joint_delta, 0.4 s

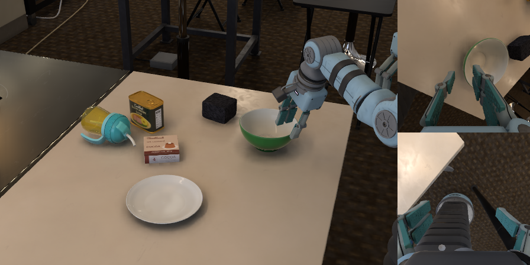R joints 29 -15 72 -13 -101 5, 441 -110 900, 0 0 -100, 0 -100 0, 120. L joints 10 4 94 4 -84 -90, 436 234 877, 34 0 -94, 94 0 34, 36. Torso joints 474. Camera -442 900 1532, 76 -37 -53, -43 -90 0

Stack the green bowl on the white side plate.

R499500502500499499500 L528494356495616491501
